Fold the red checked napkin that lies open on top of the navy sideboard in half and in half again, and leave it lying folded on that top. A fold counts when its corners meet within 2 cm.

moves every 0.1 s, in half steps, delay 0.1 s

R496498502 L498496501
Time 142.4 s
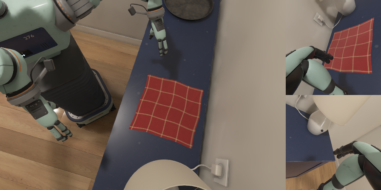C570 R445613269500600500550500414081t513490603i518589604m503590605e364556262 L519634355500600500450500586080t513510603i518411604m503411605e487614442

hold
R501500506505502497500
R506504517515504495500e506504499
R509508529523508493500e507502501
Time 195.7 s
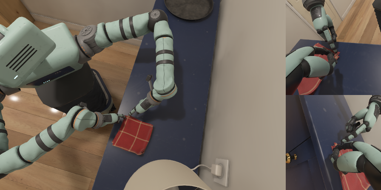C570 R474679279504599487596500527000t527565580i524592602m504533554e388636237 L503674295490599509570500571000t528434579i524408602m504466554e518622378

hold
L497498499
Ri500499501 L499508498
L503518496
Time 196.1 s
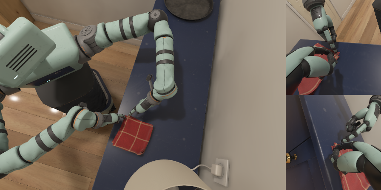C570 R474679279504599487596500527000t528565580i524592602m504533554e388636237 L503674295490599510570500571000t528434579i524408602m504466554e518622377

L501518497
L498514501
L498510501
L498506501
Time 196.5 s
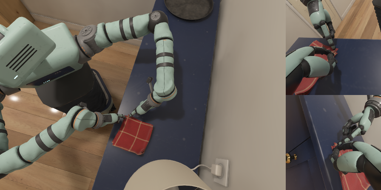C570 R474679279504599487596500527000t528565580i524592602m504533554e388636237 L504678294490599510570500571000t528434579i524408602m504466554e518622376

L494502501
L490500503
L488498503
L488498503
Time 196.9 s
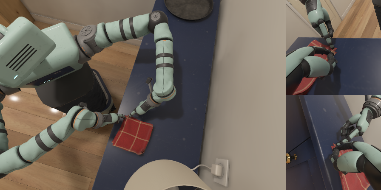C570 R474679279504599487596500527000t527565580i524592602m504533554e388636237 L503679294490599509570500571000t528434579i524407601m504466554e518623376

Li500502501
hold
R498494501i501499500 L496490502
R496488500 L498482501
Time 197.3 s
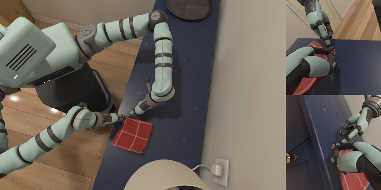C570 R474679279504599487596499527000t527565580i524592602m504533554e388636237 L502679295490599509570500571000t528434579i524407601m504466554e518623377

R492472502 L504470503
R487462504i500501500 L507462505
R489472505i499501500 L505472506i500499500
R495488503
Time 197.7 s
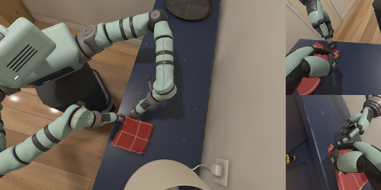C570 R472674279504599487596500527000t527565580i525592602m504533554e387633237 L503674295490599509570500571000t528434579i524408602m504466554e518622378

L497496499
hold
hold
hold
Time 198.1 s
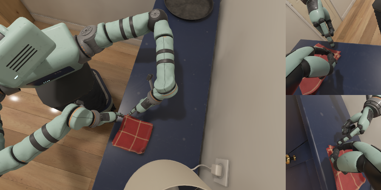C570 R472673279504599487596500527000t527565580i524592602m504533554e387632237 L504673295490599510570500571000t528434579i524407602m504466554e518622378

R495480503 L502478504496494497500
R492462502 L507458505494486492500
R483446501 L521442512492482488500
R474436501 L535436517491480486500
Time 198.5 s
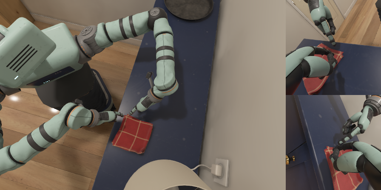C570 R472669279504599487596500527000t527565580i524592602m504533554e386630238 L505669295493599507566500575000t528434579i524407602m504466554e518622381

R465434501 L549438519492478488500
R460436499 L557442522493480490500
R461442501 L557452522493484490500
R462452500 L552460520494488492500
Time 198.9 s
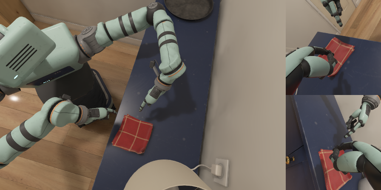C570 R465656279504599487596500527000t527565580i524592602m504533554e380621237 L515656299501600500554500584000t528434579i524407602m504466554e517623388

R467462500 L541470516497492493500
R472468502 L530476512497494495500
R483482501 L517486507499496498500
hold
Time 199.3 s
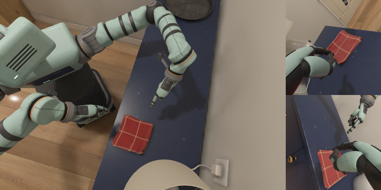C570 R458647279504599487596500527000t527565580i524592602m504533554e374615237 L526650303505600497548500588000t528434579i524407602m504466554e516624391

hold
hold
L496504487
L496514473
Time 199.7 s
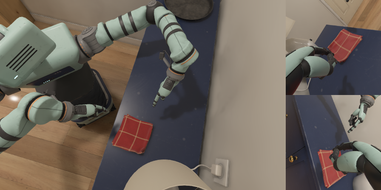C570 R458647279504599487596500527000t527565580i524592602m504533554e374615237 L527650303505600497547500588000t528434579i524407602m504466554e516624391

L495526462
L496536455
L496542455499500498500
L495548458
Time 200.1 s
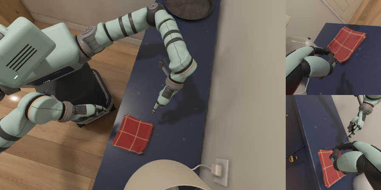C570 R458647279504599487596500527000t527565580i524592602m504533554e374615237 L526656295505600497547500588000t528434579i524407602m504466554e517622385

R496496502 L495546467
L496544478
L497538488
L498532496
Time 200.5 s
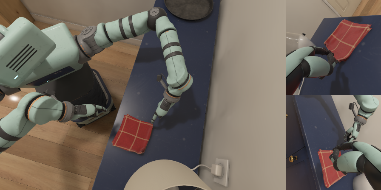C570 R458647279504599487596500527000t527565580i524592602m504533554e374615237 L526667287506600497547500588000t528434579i524407602m504466554e518621378

L499528498
L499524498
L500520500e506510488
L500518500
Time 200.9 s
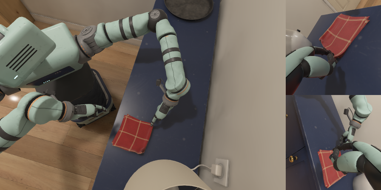C570 R457647279504599487596500527000t527565580i524592602m504533554e374615237 L526674286506600497547500588000t528434579i524407602m504466554e518621377

L500514500
L500508500
L500502500
L498498501
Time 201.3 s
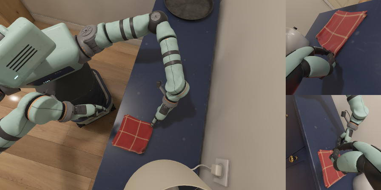C570 R458647279504599487596500527000t527565580i524592602m504533554e374615237 L527678286506600497547500588000t528434579i524407602m504466554e519623377

hold
hold
L498498501
L500500500
hold
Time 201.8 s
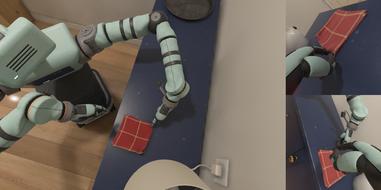C570 R457647279504599487596500527000t527565580i524592602m504533554e374615237 L527678286506600497547500588000t528434579i524407602m504466554e519623376

L498496501i500501500
L497480504
L498460505
L497440512
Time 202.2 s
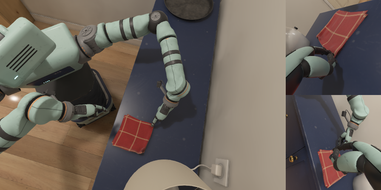C570 R458647279504599487596500527000t527565580i524592602m504533554e374615237 L527676286506600497547500588000t528434579i524408602m504466554e518623377

L495428522
L494422534
L495424545
L495434549
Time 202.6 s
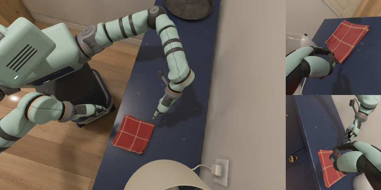C570 R457647279504599487596500527000t527565580i524592602m504533554e374615237 L527661292506600496547500588000t528434579i524408602m504466554e518622382

L495446549
L496458542
L496468533
L496480520501500502500
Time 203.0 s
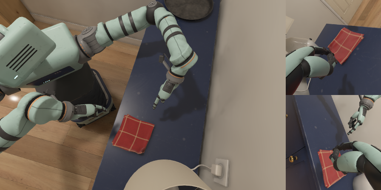C570 R458647279504599487596500527000t527565580i524592602m504533554e374615237 L527651302506600496547500588000t528434579i524408602m504466554e516623390

hold
hold
L496498500
hold
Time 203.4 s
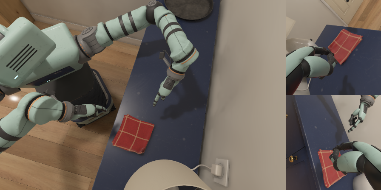C570 R458647279504599487596500527000t527565580i524592602m504533554e374615237 L527649303505600497547501588000t528434579i524408602m504466554e516624391

Lt499506507i499500501m500501504
Lt497523520i497501501m500501518
Lt492552526i495502502m500478544
Lt489561518i495503501m499450545
Lt488553505i496502501m499451529
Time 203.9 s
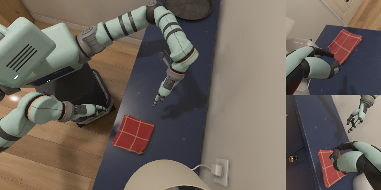C570 R458647279504599487596500527000t527565580i524592602m504533554e374615237 L527650303505600497547500588006t525456599i521409603m504466576e516624391

Lt491532497m499467507
Lm500483500
hold
hold
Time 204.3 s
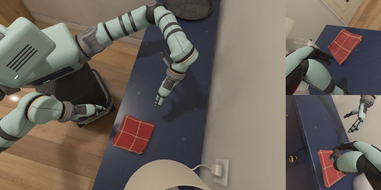C570 R458647279504599487596500527000t527565580i524592602m504533554e374615237 L527650303505600497547500588080t513508604i518410604m503415605e516624391

Rt500496505i499500500m500500502 Lt500501500
Rt498477520i497499501m500498516
Rt492453526i495498501m499519542
Rt489441519i495497502m499546547
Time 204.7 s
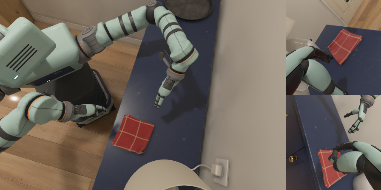C570 R458647279504599487596500527000t527559587i523592602m505532559e374615237 L527650303505600497547500588080t513511603i518410604m504411605e516624391

Rt487445505m499555531
hold
Rm500519500
hold
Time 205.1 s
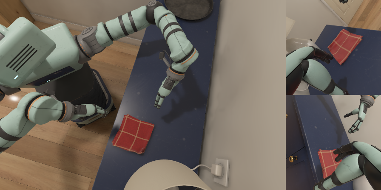C570 R458647279504599487596500527078t514496605i518590604m503583606e374615237 L527650303505600497547500588080t513510603i518410604m504411605e516624391

hold
hold
Rt500499500
hold
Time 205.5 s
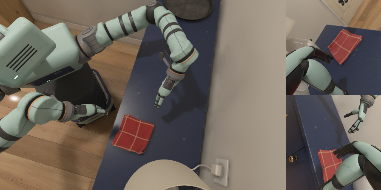C570 R458647279504599487596500527081t513490603i518589604m503590605e374615237 L527650303505600497547500588080t513510603i518410604m504411605e516624391

hold
hold
hold
hold
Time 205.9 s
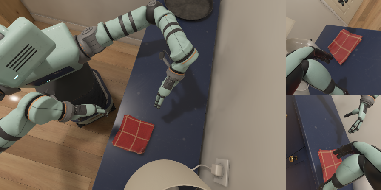C570 R458647279504599487596500527081t513489603i518589604m503590605e374615237 L527650303505600497547500588080t513510603i518410604m504411605e516624391

done
